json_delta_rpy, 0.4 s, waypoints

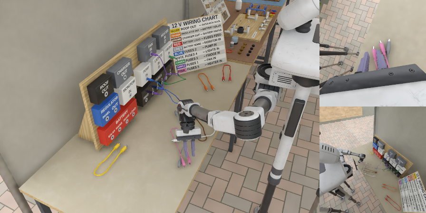R 495 294 45, -28 43 -86, 84 55 0, 21. Base. Camera 145 1166 1051, 39 -69 -61, -88 -46 -4

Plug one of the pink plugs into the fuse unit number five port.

{"arm": {"position": {"x": 1.4, "y": 1.8, "z": -25.0}, "rotation": {"roll": 2.0, "pitch": 1.4, "yaw": -3.5}}}
